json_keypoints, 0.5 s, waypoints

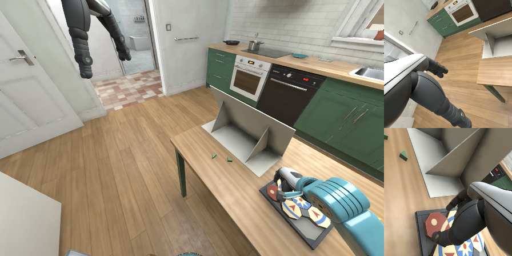R 418 -260 54, 0 0 -100, 99 -12 0, 35, tips 15 12 124, 15 81 126, 6 43 72. L 400 235 469, 0 0 -100, -100 0 0, 96, tips 15 12 123, 21 -106 124, 4 -106 125. Base. Camera 154 15 541, 73 14 -67, 19 -98 0
{"right": {"points": [417.5, -260.3, 174.2, 390.6, -256.7, 54.1, 445.1, -263.0, 54.2], "thumb": [15.0, 11.9, 124.4], "index": [14.7, 80.7, 125.8], "middle": [6.2, 42.8, 72.0]}, "left": {"points": [400.1, 234.9, 588.7, 342.4, 235.2, 468.5, 458.4, 235.2, 468.8], "thumb": [15.2, 12.0, 123.1], "index": [21.2, -105.7, 124.2], "middle": [4.1, -106.2, 125.3]}, "base": [0.0, 0.0, 0.000]}

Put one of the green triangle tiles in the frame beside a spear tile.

{"right": {"points": [469.7, -157.7, 184.2, 452.4, -154.0, 64.2, 486.9, -162.6, 64.2], "thumb": [15.8, 22.9, 124.4], "index": [15.8, 65.5, 124.9], "middle": [6.2, 43.2, 74.3]}, "left": {"points": [400.3, 236.4, 588.6, 342.3, 236.4, 468.6, 458.3, 236.4, 468.6]}, "base": [-0.3, -0.5, 0.000]}
